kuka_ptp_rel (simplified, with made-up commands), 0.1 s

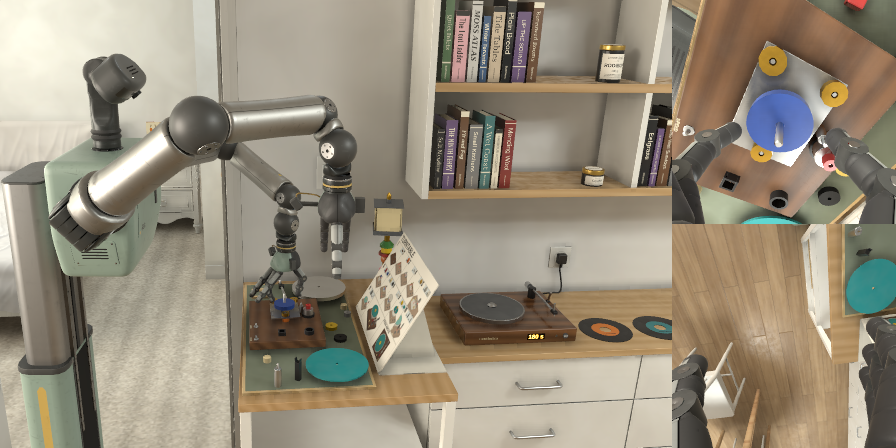R joints 133 25 -122 86 -83 38 52, 571 -198 453, 0 0 -100, 0 100 0, 126, tips 0 -75 145, 23 74 147, 0 74 147, -23 74 147. L joints 92 64 -118 108 -65 -6 -20, 442 371 105, -2 -1 -100, 88 48 -2, 71, tips 0 45 145, 23 -102 129, 0 -43 146, -23 -103 129. Torso joints 833. Base. Camera 519 -1476 954, 4 95 -32, 100 -3 2

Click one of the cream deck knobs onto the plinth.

R: PTP_REL {A1 -0.08, A2 -0.01, A3 -0.16, A4 0.06, A5 0.27, A6 -0.04, A7 0.13}
L: PTP_REL {A1 2.56, A2 -0.25, A3 -0.38, A4 -1.54, A5 -1.37, A6 2.10, A7 0.35}
L: GRIP(56.4)
L: SET_thumb({thumb_x 0.0, thumb_y -3.2, thumb_z 0.0})
L: SET_middle({middle_x 0.0, middle_y 4.1, middle_z 0.0})
SET_torso({t1 1.3})
